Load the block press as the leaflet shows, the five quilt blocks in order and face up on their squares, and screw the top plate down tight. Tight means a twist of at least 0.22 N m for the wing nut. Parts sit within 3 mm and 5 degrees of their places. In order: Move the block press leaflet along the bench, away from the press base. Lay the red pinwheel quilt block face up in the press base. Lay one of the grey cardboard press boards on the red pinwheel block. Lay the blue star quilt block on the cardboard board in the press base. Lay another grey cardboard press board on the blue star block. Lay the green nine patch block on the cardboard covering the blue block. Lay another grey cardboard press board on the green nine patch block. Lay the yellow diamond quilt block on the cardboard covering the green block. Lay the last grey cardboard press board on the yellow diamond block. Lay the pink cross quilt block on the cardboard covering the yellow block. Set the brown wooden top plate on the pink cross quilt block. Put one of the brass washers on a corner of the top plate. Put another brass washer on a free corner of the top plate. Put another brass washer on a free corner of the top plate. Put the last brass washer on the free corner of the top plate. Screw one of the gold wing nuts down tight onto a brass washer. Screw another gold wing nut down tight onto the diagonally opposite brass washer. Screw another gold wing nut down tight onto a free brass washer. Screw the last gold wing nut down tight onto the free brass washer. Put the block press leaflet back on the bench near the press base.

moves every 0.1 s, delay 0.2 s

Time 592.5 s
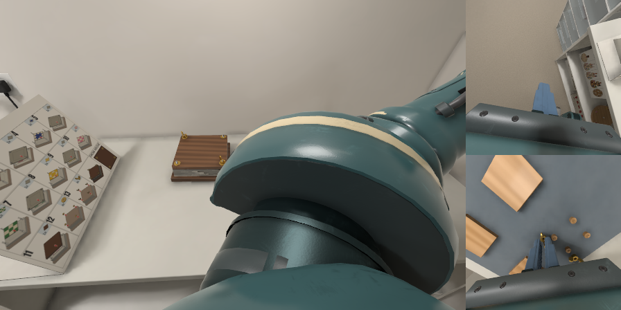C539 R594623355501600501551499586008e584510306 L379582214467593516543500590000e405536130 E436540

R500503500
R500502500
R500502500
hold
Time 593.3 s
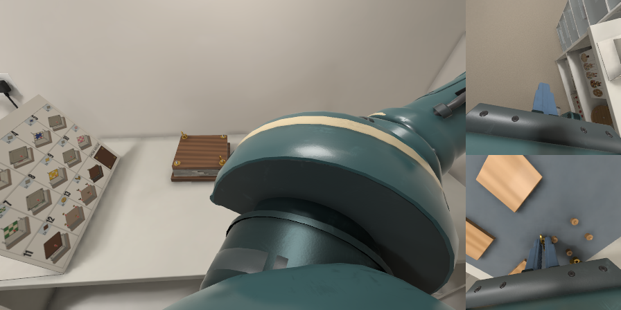C539 R594625355501600501551499586008e584512307 L379582214467593516543500590000e405536130 E436540

R500500500
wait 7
R499500500
R499500501
hold
hold
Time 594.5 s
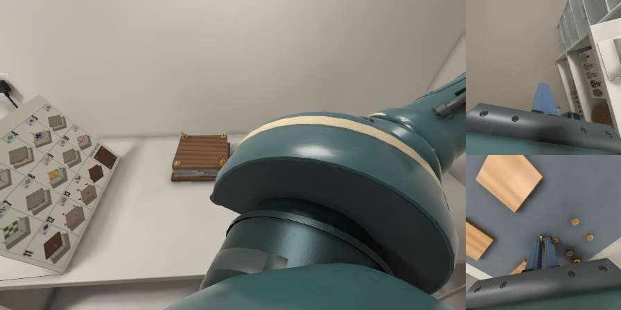C539 R594625355501600501551499586008e584512307 L379582214467593516543500590000e405536130 E436540

R500500500500500500497
hold
hold
R500500500500500500497
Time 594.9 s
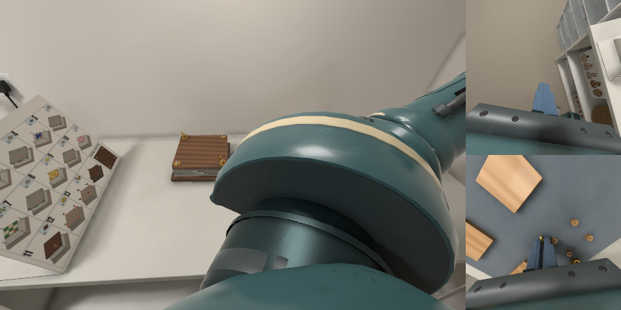C539 R594625356501600501551499586003e584512308 L379582214467593516543500590000e405536130 E436540

hold
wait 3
R500497500
R499494500
R499489499
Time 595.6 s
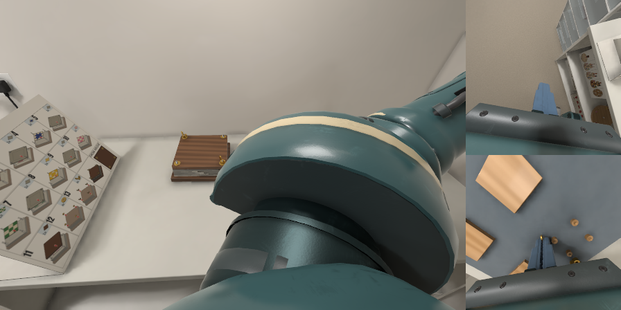C539 R594625356501600501551499586002e584512308 L379582214467593516543500590000e405536130 E436540

R498485500
R495479501
R491475501
R483474502500499500500
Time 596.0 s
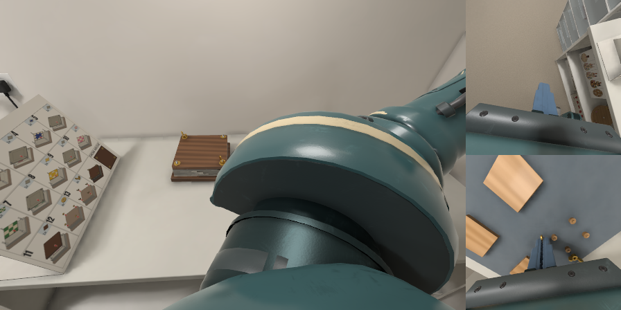C539 R594620356501600501551499586002e583509306 L378582214466593516543500590000e405536130 E436540

R476476503500497500500
R467481505499494500500
R461486506500492501500e486483508
R456490506500490501500
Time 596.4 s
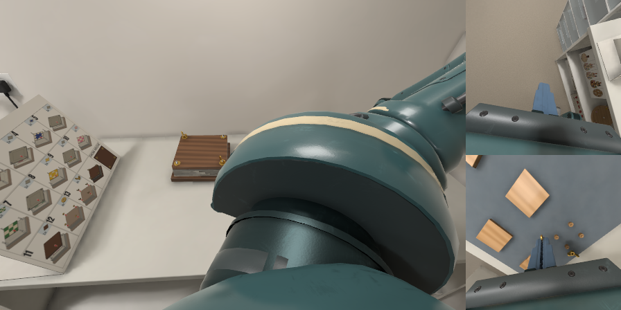C539 R587610356501600501550498587002e580500303 L379582214466593516543500590000e405536130 E436540

R452492506500488500500
R450493507500488500500
R449494507500488501500
R450494506500488501500
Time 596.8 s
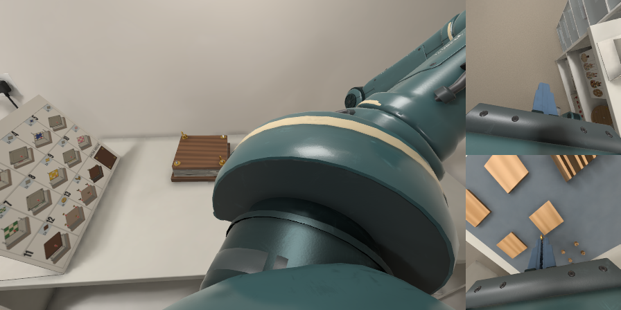C539 R568605359501600501536499593002e573494308 L378582214466593516543500590000e405536130 E436540

R451493505500488500500
R450493504500488500500
R449493505500488501500e484498518
R450494507500488501500
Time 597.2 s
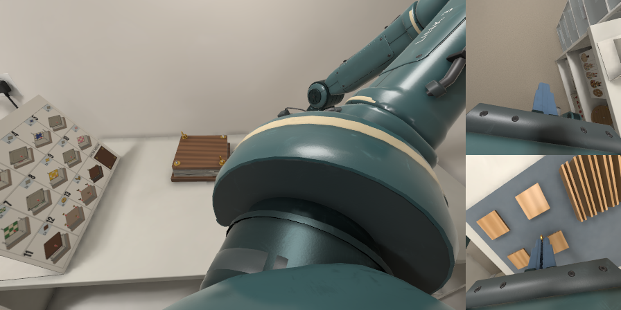C539 R546602362501600501519499598002e567491314 L379582214466593516543500590000e405536130 E436540

R452495507500489500500
R452496506500490500500
R451497506500490501500
R450499507500491501500
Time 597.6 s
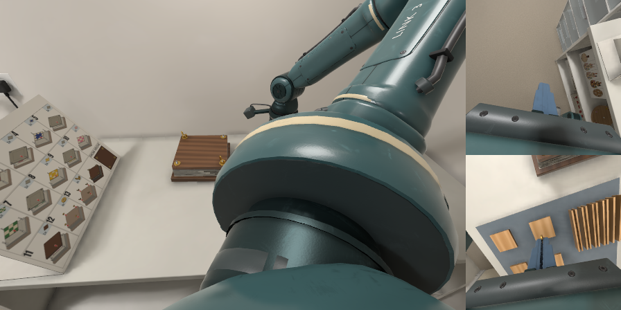C539 R525599364501600501502499600002e560491323 L379582214466593516543500590000e405536130 E436540

R449501508500491500500e481517529
R450501508500492500500
R450500507500492501500
R450500507500492501500e480527527
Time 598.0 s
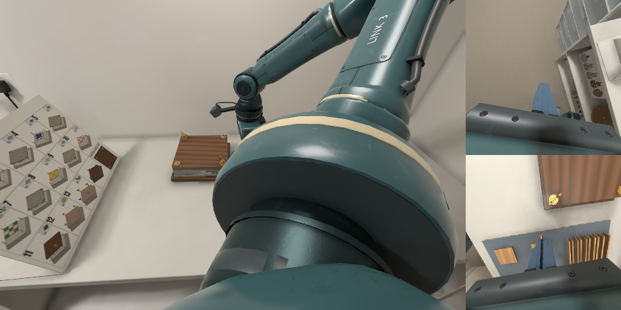C539 R503598367501600501488499599002e553497334 L378582214466593516543500590000e405536130 E436540

R451501507500492500500
R454501506500492500500e478530523
R459500505500493501500
R461499505501494501500e471510513
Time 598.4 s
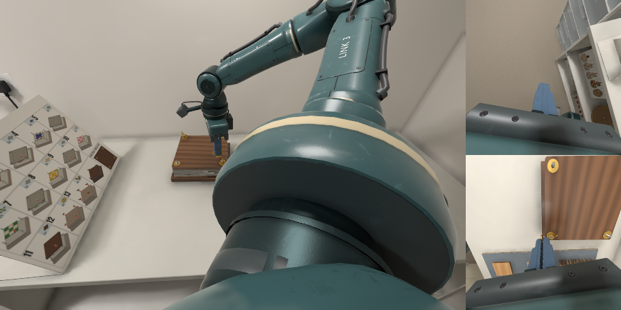C539 R482599370501600501476500597002e545509346 L379582214466593516543500590000e405536130 E436540

R460500506501494501500
R459501505500493501500
R463503504500495501500
R469503504500497501500
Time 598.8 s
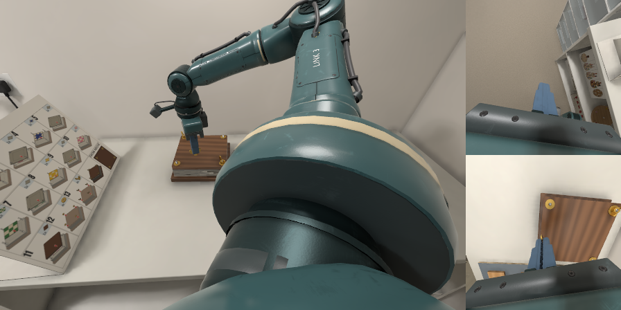C539 R464599372501600501467499594002e531514353 L378582214466593516543500590000e405536130 E436540

R477503503
R484503501
R491502500
R495501501
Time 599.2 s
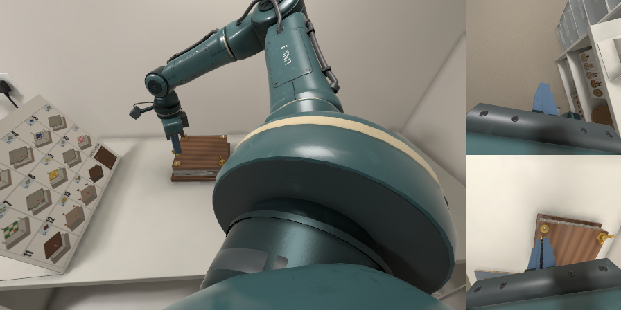C539 R451601374501600500462500593002e516512353 L379582214466593516543500590000e405536130 E436540

hold
hold
hold
hold
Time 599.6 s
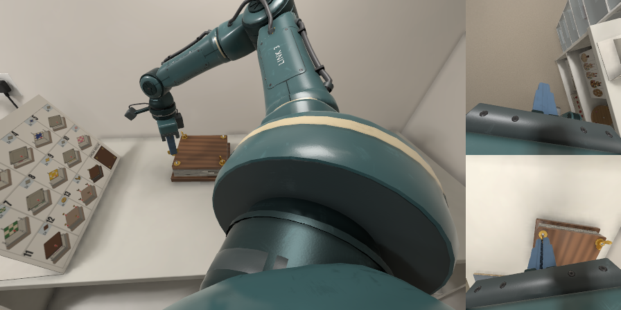C539 R449601374501600501462500593002e513512353 L379582214467593516543500590000e405536130 E436540

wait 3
R500501500
R501504500
R502507500
R502509499
R502509499
R501509499
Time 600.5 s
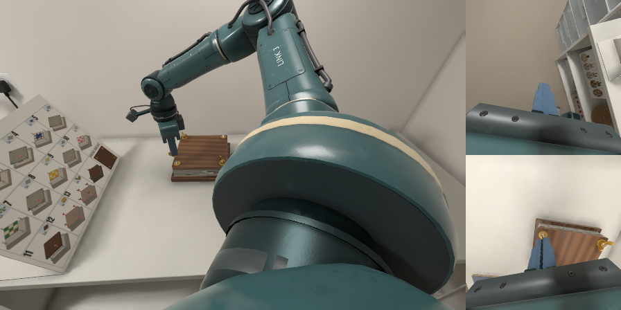C539 R449603374500600501462499593002e513513353 L379582214467593516543500590000e405536130 E436540

R500507500
R499506501
hold
R500501500
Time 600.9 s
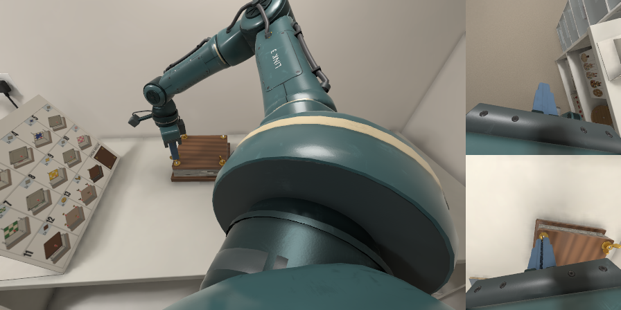C539 R449607374500600501462500593002e513514354 L379582214467593516543500590000e405536130 E436540

R500500499
hold
R500500500
hold
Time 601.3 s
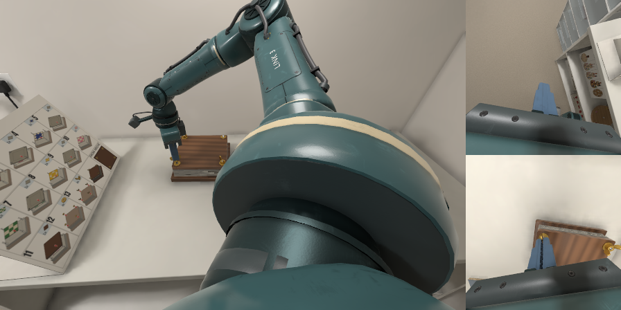C539 R449608374501600501462500593002e512515354 L379582214467593516543500590000e405536130 E436540

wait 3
R500501500
hold
R500501500
R500501500
R500502500
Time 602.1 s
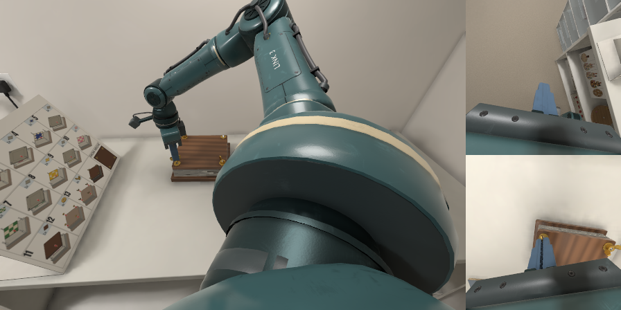C539 R449608374500600501462500593002e512515354 L379582214467593516543500590000e405536130 E436540

R500502500
R500502500
R500503500
R500503500
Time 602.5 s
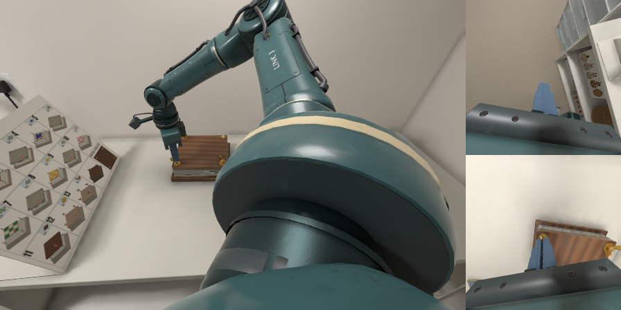C539 R449609374500600501462499593002e512515354 L379582214467593516543500590000e405536130 E436540

R500502500
R500502500
R499503500
R500500500
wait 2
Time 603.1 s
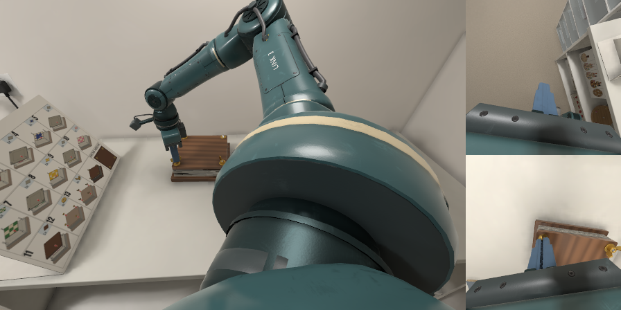C539 R449609374501600501462499593002e511515354 L378582214466593516543500590000e405536130 E436540

hold
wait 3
R499501500500510500500
R499501500500527500500
R499502500500539500500
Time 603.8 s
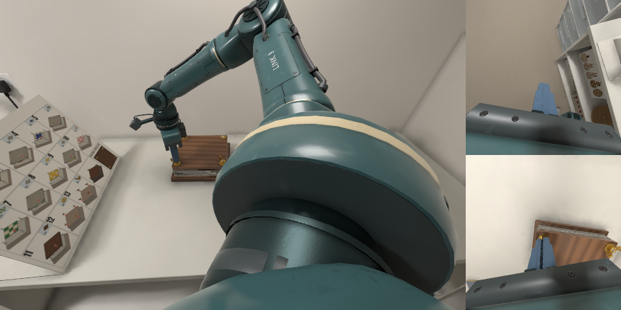C539 R449609374500600501462499593002e512515354 L379582214467593516543500590000e405536130 E436540

R499502500500542500500
R499502500500542500500
R499502500500543500500
R499501500500543500500
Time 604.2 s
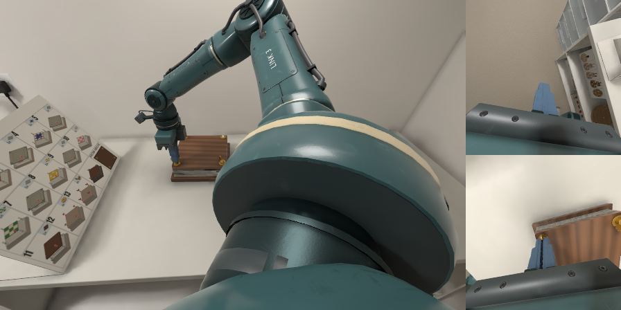C539 R450609374501600501510499599002e510513354 L378582214466593516543500590000e405536130 E436540

R499501500500543500500
R499502500500542500500
R499502500500542500500
R499501500500543500500
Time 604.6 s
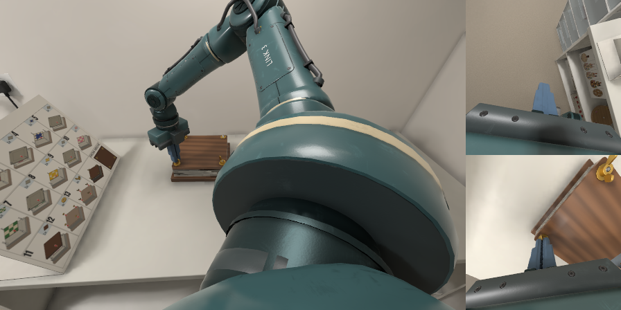C539 R451609374501600500567499574002e508511352 L378582214466593516543500590000e405536130 E436540

R499501500500543500500
R499502500500543500500
R499502500500543501500
R499501500500542500500
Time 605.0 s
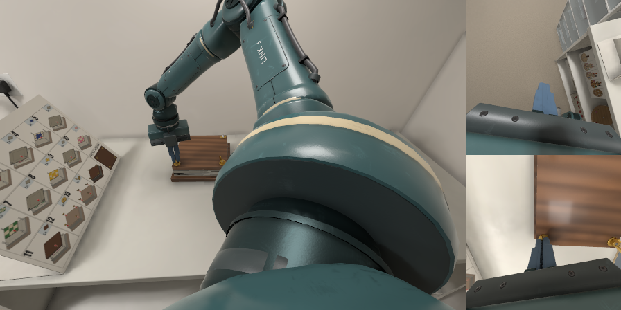C539 R451609374501600500598499521002e505508350 L378582214466593516543500590000e405536130 E436540

R499501500500542500500
R499502500500542500500
R499502500500542500500
R499502500500542500500
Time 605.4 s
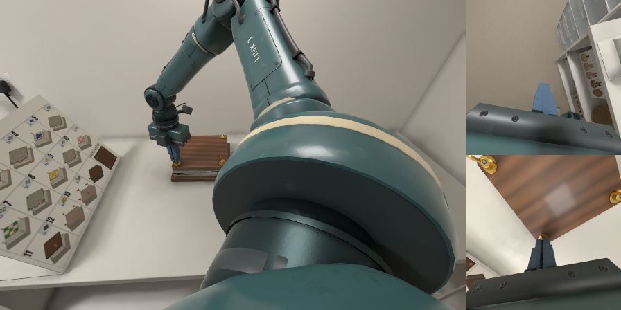C539 R451609373501600499591499459002e501505348 L378582214466593516543500590000e405536130 E436540

R499502500500543500500
R499501500500532500500
R499501500500515500500
hold
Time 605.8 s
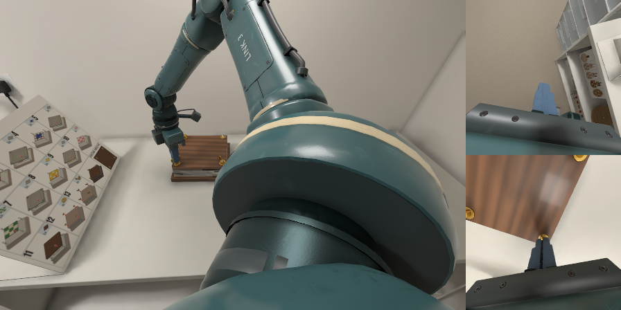C539 R451609372500600499550499413002e496502346 L378582214466593516543500590000e405536130 E436540

hold
hold
R499500500500499500539
hold
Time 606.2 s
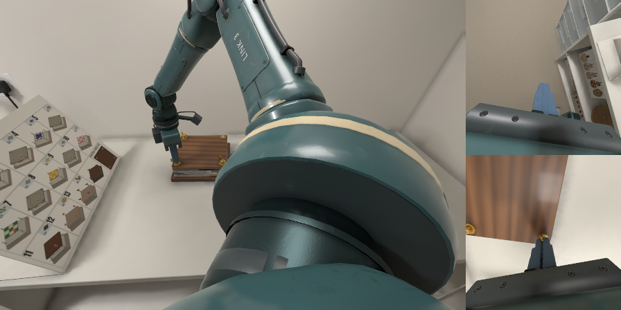C539 R451609372500600499538499407002e495501345 L378582214466593516543500590000e405536130 E436540

hold
hold
hold
hold
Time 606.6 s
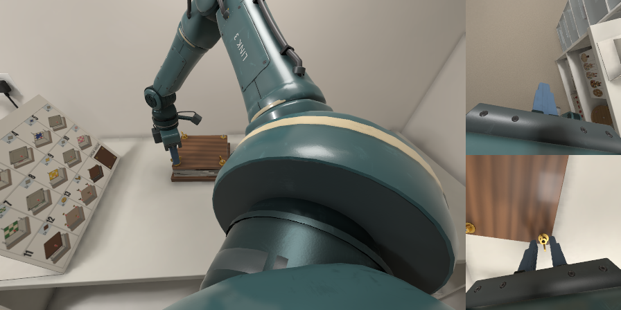C539 R451609372500600499538499408029e495501345 L379582214467593516543500590000e405536130 E436540

R500500500500496500500
R500501499500478500500e519511512
R501501500500459500500e528518517
R501501501500450500500
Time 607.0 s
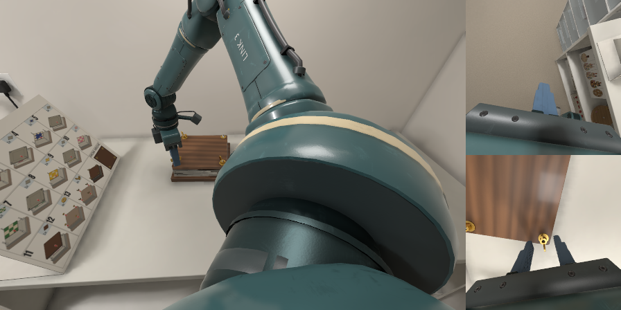C539 R451609372500600499544499410041e495501345 L379582214467593516543500590000e405536130 E436540

R500501500500448500500
R500501500500447500500
R500501500500447500500e510509506
R500501500500448501500e506506503
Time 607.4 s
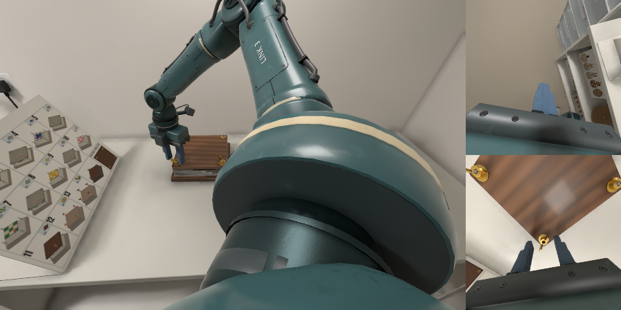C539 R451610373501600499593499463041e505508351 L379582214467593516543500590000e405536130 E436540

R500502500500447500500
R501502500500448500500
R500501500500447500500
R501501500500447500500
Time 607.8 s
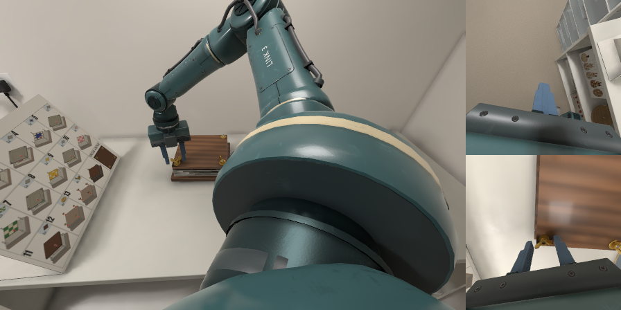C539 R451610374501600500592499540041e508512353 L379581214467593516543500590000e405536130 E436540

R500501500500447500500
R500501500500447500500
R500501500500447500500
R500501500500448500500
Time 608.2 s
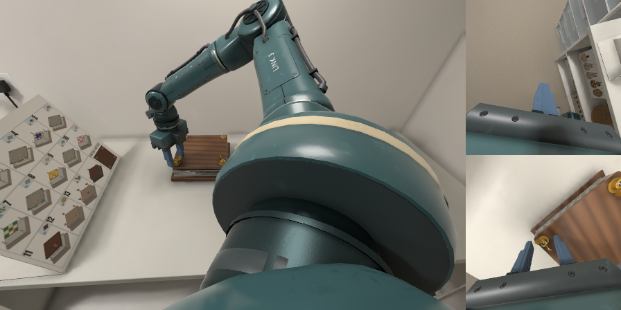C539 R450611374501600500536499593041e512516355 L378581214467593516543500590000e405536130 E436540

R500501500500451500500
R500500500500469500500
R500500500500489500500
hold
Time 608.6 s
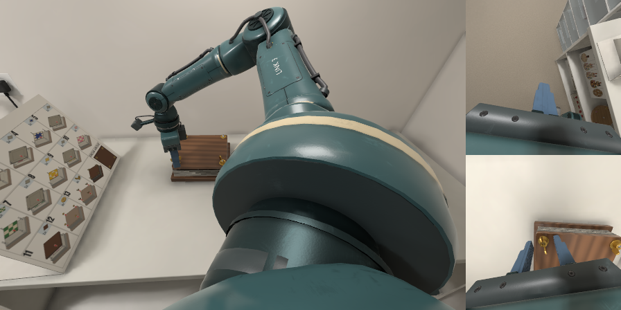C539 R449611374500600501465499594041e514519356 L379581214467593516543500590000e405536130 E436540

hold
hold
R500500500500500500492
hold
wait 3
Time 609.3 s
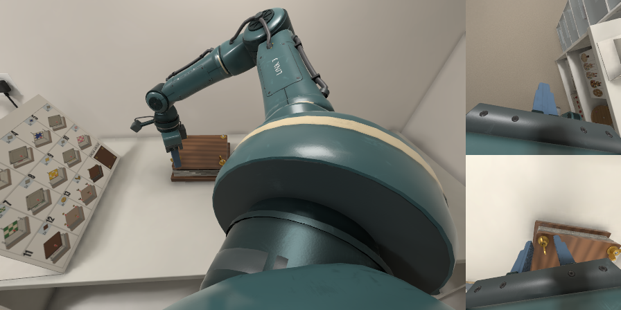C539 R449611374500600501462499592041e514520356 L379581214467593516543500590000e405536130 E436540

R500500500500500500492
hold
R500500500500500500492
hold
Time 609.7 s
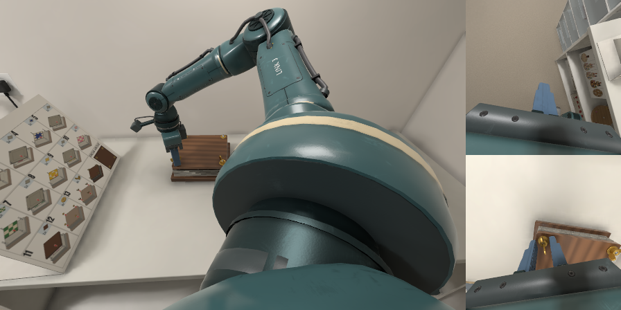C539 R449611374500600501462499592026e514520356 L379581214467593516543500590000e405536130 E436540

R500500500500500500492
hold
hold
R500500500500512500500
